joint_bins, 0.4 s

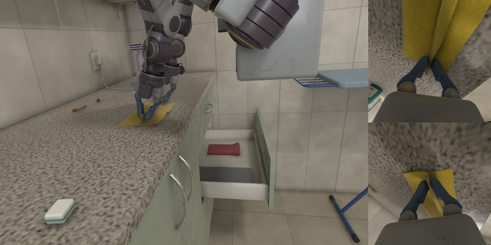R joints 149 -9 24 133 13 4 113, 338 -125 927, 34 0 -94, -94 0 -34, 3. L joints 128 6 56 126 54 3 -66, 333 67 927, 34 0 -94, -94 0 -34, 2. Torso joints 472. Base. Camera 72 664 1115, 23 -92 -33, -97 -21 -9

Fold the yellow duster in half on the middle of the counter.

129 129 130 131 129 129 129 87 129 127 129 131 129 128 131 89 128 128 128 128
